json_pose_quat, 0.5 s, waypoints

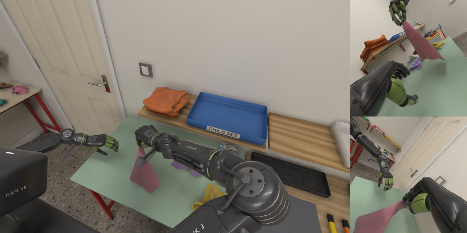R 440 6 352, 19 38 -90, 38 82 43, 0, tips 16 37 125, 23 49 125, 3 51 126, -13 47 121, -28 49 109. L 453 234 158, 21 -45 -87, -36 79 -50, 60, tips 15 -9 124, 21 -84 125, 4 -84 125, -12 -85 121, -27 -87 109. Base. Camera 65 -306 923, 69 28 -67, 38 -92 0
{"right": {"position": [0.440, 0.006, 0.352], "rotation": [0.051, 0.209, 0.953, 0.212], "gripper": 0.000, "thumb": [0.016, 0.037, 0.125], "index": [0.023, 0.049, 0.125], "middle": [0.003, 0.051, 0.126], "ring": [-0.013, 0.047, 0.121], "little": [-0.028, 0.049, 0.109]}, "left": {"position": [0.453, 0.234, 0.158], "rotation": [0.059, -0.204, 0.944, -0.252], "gripper": 0.060, "thumb": [0.015, -0.009, 0.124], "index": [0.021, -0.084, 0.125], "middle": [0.004, -0.084, 0.125], "ring": [-0.012, -0.085, 0.121], "little": [-0.027, -0.087, 0.109]}, "base": [0.000, 0.000, 0.000]}

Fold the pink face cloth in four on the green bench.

{"right": {"thumb": [0.017, 0.060, 0.116], "index": [0.020, 0.037, 0.121], "middle": [0.004, 0.044, 0.122], "ring": [-0.013, 0.048, 0.121], "little": [-0.028, 0.050, 0.109]}, "left": {"ring": [-0.013, -0.085, 0.121], "little": [-0.028, -0.087, 0.109]}}
